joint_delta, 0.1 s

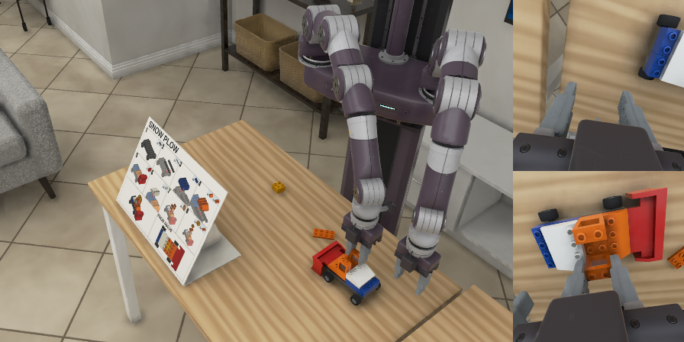R joints -41 75 25 37 0 43 58, 448 152 91, 0 0 -100, -30 -95 0, 31. L joints 16 58 33 71 0 19 -33, 459 302 91, -1 0 -100, -30 -95 0, 56. Torso joints 828. Base. Camera 1410 420 1159, -66 -40 -63, -53 85 1

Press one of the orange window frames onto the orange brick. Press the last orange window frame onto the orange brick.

R500499500501500500500511 B500500500
